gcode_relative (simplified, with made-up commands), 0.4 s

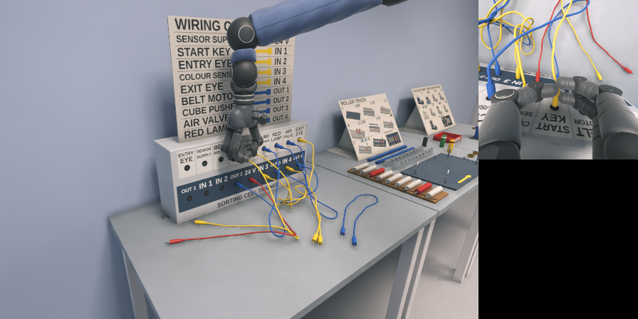R 794 -333 175, 1 -1 -100, 16 99 -1, 0, tips 0 -11 158, 15 5 158, -15 11 160. Base. Camera 294 329 493, 58 -74 -36, -79 -61 -1

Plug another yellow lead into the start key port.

G91 G1 X2.7 Y-0.6 Z0.2 A0.0 B0.0 C0.0 S0.2
M100 (thumb) 0.0 7.5 -5.5
M100 (index) 0.0 -7.0 -3.6
M100 (middle) 0.0 -7.0 -3.9
